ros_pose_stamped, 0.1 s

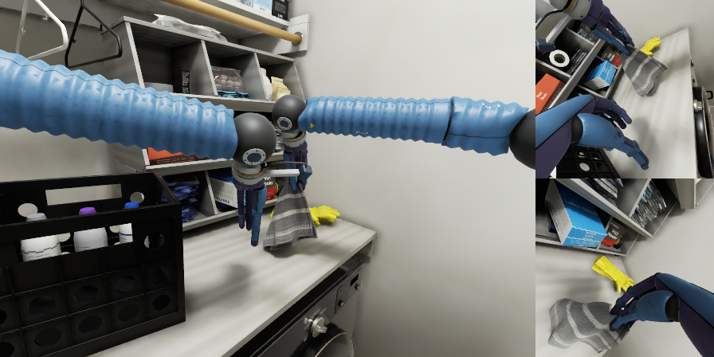R 796 101 216, -3 -12 -99, 97 -23 0, 2, tips 12 29 145, 24 45 143, 4 46 143, -11 42 138. L 574 204 172, 0 -1 -100, -99 -12 0, 58, tips 15 -5 144, 23 -78 142, 6 -78 142, -10 -79 138. Camera 27 176 432, 97 1 -24, 2 -100 5
right_pose: {position: {x: 0.7960, y: 0.1009, z: 0.2159}, orientation: {x: 0.781, y: 0.621, z: -0.049, w: 0.038}}
right_gripper: {position: 0.0018}
right_thumb: {thumb_x: 0.0124, thumb_y: 0.0289, thumb_z: 0.1447}
right_index: {index_x: 0.0236, index_y: 0.0451, index_z: 0.1432}
right_middle: {middle_x: 0.0036, middle_y: 0.0463, middle_z: 0.1427}
right_ring: {ring_x: -0.0107, ring_y: 0.0417, ring_z: 0.1376}
left_pose: {position: {x: 0.5745, y: 0.2041, z: 0.1722}, orientation: {x: 0.748, y: -0.664, z: 0.003, w: 0.004}}
left_gripper: {position: 0.0583}
left_thumb: {thumb_x: 0.0150, thumb_y: -0.0045, thumb_z: 0.1436}
left_index: {index_x: 0.0229, index_y: -0.0778, index_z: 0.1425}
left_middle: {middle_x: 0.0060, middle_y: -0.0778, middle_z: 0.1420}
left_ring: {ring_x: -0.0105, ring_y: -0.0786, ring_z: 0.1376}

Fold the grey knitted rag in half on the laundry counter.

right_pose: {position: {x: 0.7822, y: 0.1241, z: 0.2519}, orientation: {x: 0.696, y: 0.714, z: -0.053, w: 0.057}}
right_gripper: {position: 0.0000}
right_thumb: {thumb_x: 0.0176, thumb_y: 0.0690, thumb_z: 0.1374}
right_index: {index_x: 0.0168, index_y: 0.0238, index_z: 0.1305}
right_middle: {middle_x: 0.0048, middle_y: 0.0332, middle_z: 0.1357}
right_ring: {ring_x: -0.0106, ring_y: 0.0413, ring_z: 0.1374}
left_pose: {position: {x: 0.5741, y: 0.2037, z: 0.1735}, orientation: {x: 0.820, y: -0.573, z: 0.001, w: 0.000}}
left_gripper: {position: 0.0581}
left_thumb: {thumb_x: 0.0151, thumb_y: -0.0050, thumb_z: 0.1434}
left_index: {index_x: 0.0229, index_y: -0.0775, index_z: 0.1426}
left_middle: {middle_x: 0.0060, middle_y: -0.0779, middle_z: 0.1420}
left_ring: {ring_x: -0.0104, ring_y: -0.0790, ring_z: 0.1379}
